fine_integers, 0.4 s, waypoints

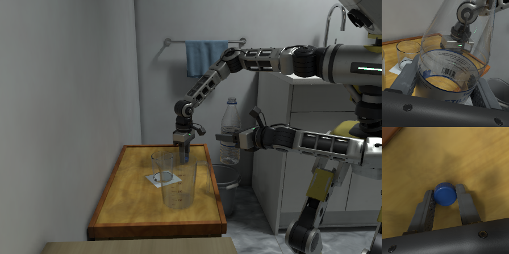R 289 -586 19, 0 0 -100, 94 34 0, 30. L 351 -337 197, -4 -98 -17, -100 4 0, 61. Camera 1140 230 539, -70 -64 -31, -68 74 0
28926,-58583,1875,-18024,-25698,37,3039,35080,-33700,19742,13082,-13529,10955,6135

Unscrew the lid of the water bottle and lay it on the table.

28908,-58548,1412,-18018,-25698,41,2040,35086,-33698,19753,13087,-13525,10954,5502
